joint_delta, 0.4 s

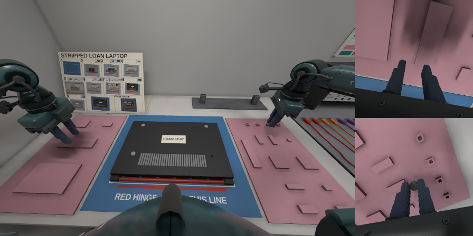R joints 119 68 -121 95 -80 85 -47, 454 -409 65, 0 -1 -100, 94 -33 0, 14. L joints 107 75 -99 114 -83 95 -55, 392 351 90, 0 0 -100, 100 -7 0, 28. Torso joints 248. Base. Head -2 41. Camera 113 -3 402, 75 -3 -66, -4 -100 0

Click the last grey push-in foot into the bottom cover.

R518464507694512477721486 L501500500500500501500500 B500500500
